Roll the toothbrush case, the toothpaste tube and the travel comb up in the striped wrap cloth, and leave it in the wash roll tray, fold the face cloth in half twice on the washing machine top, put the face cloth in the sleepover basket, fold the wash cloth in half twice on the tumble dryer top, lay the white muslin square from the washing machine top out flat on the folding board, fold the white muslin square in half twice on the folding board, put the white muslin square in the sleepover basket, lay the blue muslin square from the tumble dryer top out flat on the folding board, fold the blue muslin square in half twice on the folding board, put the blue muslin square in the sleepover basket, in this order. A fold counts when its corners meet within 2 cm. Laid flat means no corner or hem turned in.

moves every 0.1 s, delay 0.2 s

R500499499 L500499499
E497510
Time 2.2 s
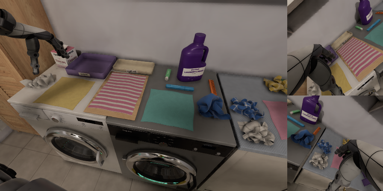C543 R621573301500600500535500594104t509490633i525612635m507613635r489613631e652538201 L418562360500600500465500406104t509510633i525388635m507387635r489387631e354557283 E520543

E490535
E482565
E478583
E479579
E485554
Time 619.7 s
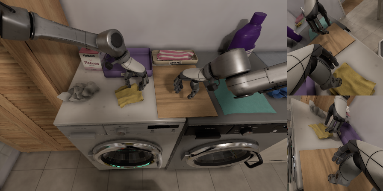C549 R544612351500600500428500570040t514523634i525579635m506578636r489579631e629517296 L488616365488599501401488502035t514475634i525424635m506423635r489423631e407526326 E500549

L465500493499506490500
L483500496
L496500498
hold
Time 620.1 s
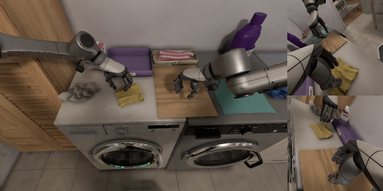C549 R545612351500600500428500570040t514523634i525579635m506578636r489579631e629517296 L472615362505600500401505510036t514475634i525424635m506423635r489422631e385536315 E500549

hold
hold
R500499498 L500500497500493500500
L500500496500485500500
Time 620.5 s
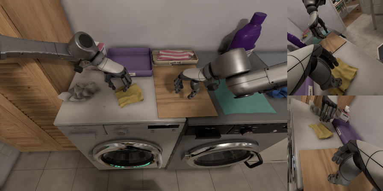C549 R544613351500600500428500570040t514523634i525579635m506578636r489579631e629517296 L472615362504600499401505510036t514475634i525424635m506423635r489422631e383537315 E500549

R501499498 L500500496500482499500
R502499499 L500500496500482499500
R502499499 L500501496500481500500
L501501496500481500500t500501500i500499500
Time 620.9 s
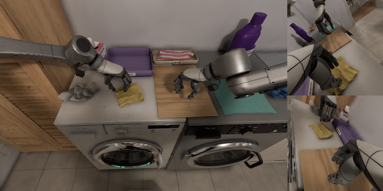C549 R545612351500600500428500570040t514523634i525579635m506578636r489579631e629517296 L472615361505600500401505490036t514475634i525424635m506423635r489422631e381534313 E500549

R501499499 L501501496501481500500
R502499499 L500500496501482500500
L500500496500482500500
R502499499 L501501496500482500500m500499500r500499500
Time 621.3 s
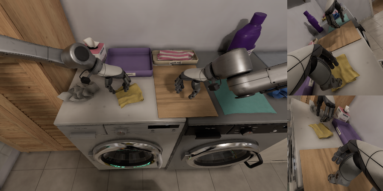C549 R545612351500600500428500570040t514523634i525579635m506578636r489579631e629517295 L472616360505600502407505463037t514476634i525423635m506423635r489422631e382526311 E500549

L502501496500482500500
R502499499 L501501496500482501500
R501499499500501500500 L501501496500482501500e539468508
R501498499 L501502497501481500500e522487506
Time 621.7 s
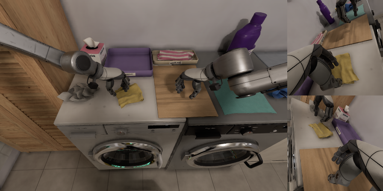C549 R546612351500600500428500570040t514523634i525579635m506578636r489579631e630516295 L472617359505600502421506439037t514476634i525423635m506422635r489422631e391511313 E500549

R500498499 L500505497501481501500e513498506
R500499499 L499507497500481501500e511501507
R501500499 L500507496500482501500e514503508
R502499499 L502506496501482501500e514504509
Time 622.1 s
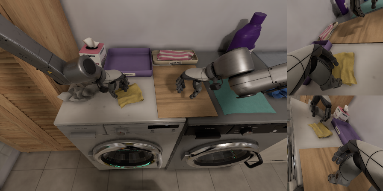C549 R547612351500600500429500570040t514523634i525579635m506578636r489579631e630516295 L473618358504600503441505420038t514476634i525423635m506422635r489421631e402503315 E500549

L503506496501482501500e513507510
R501499499 L503506496500482500500e511510510
R501499499 L502506496500482500500e510513510
L502505496500482500500e510515510
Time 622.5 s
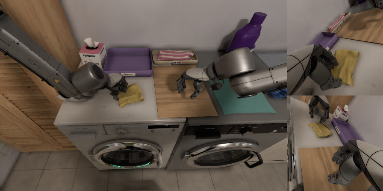C549 R547612351500600500429500570040t514523634i525579635m506578636r489579631e630516294 L473621357502600504464505407038t514476634i525423635m506422635r489421631e407504318 E500549

R500499499 L503506496500481501500e508517511
R501499499 L502506497500481501500e507519510
L502506496500482500500e507520510
R501499499 L502505496501484500500e506520509
